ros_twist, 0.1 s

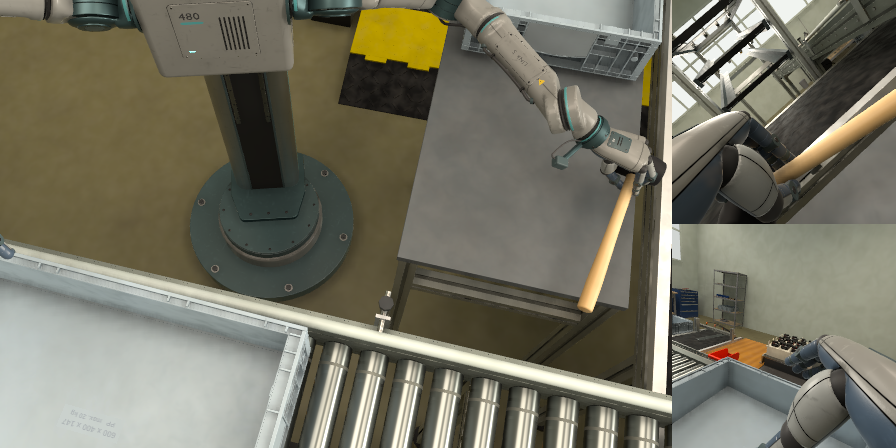R 641 -241 497, 38 49 -78, 92 -17 35, 93, tips 15 -10 122, 21 103 119, 4 105 123, -13 105 119, -28 102 98. L 363 765 97, 20 36 -91, -42 -81 -41, 13, tips 15 -33 121, 24 -61 123, 7 -62 122, -8 -28 66, -17 -31 57. Camera 921 166 1235, -41 2 -91, 6 100 -1

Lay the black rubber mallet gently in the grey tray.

right_twist: {linear: {x: 0.000, y: 0.000, z: 0.000}, angular: {x: 0.00, y: 0.00, z: 0.00}}
right_gripper: {position: 0.093}
right_thumb: {thumb_x: 0.000, thumb_y: 0.000, thumb_z: 0.000}
right_index: {index_x: 0.000, index_y: 0.000, index_z: 0.000}
right_middle: {middle_x: 0.000, middle_y: 0.000, middle_z: 0.000}
right_ring: {ring_x: 0.000, ring_y: 0.000, ring_z: 0.000}
right_little: {little_x: 0.000, little_y: 0.000, little_z: 0.000}
left_twist: {linear: {x: 0.006, y: -0.034, z: 0.082}, angular: {x: 0.00, y: 0.00, z: 0.00}}
left_gripper: {position: 0.000}
left_thumb: {thumb_x: 0.000, thumb_y: 0.000, thumb_z: 0.000}
left_index: {index_x: 0.000, index_y: 0.000, index_z: 0.000}
left_middle: {middle_x: 0.000, middle_y: 0.000, middle_z: 0.000}
left_ring: {ring_x: 0.000, ring_y: 0.000, ring_z: 0.000}
left_little: {little_x: 0.000, little_y: 0.000, little_z: 0.000}
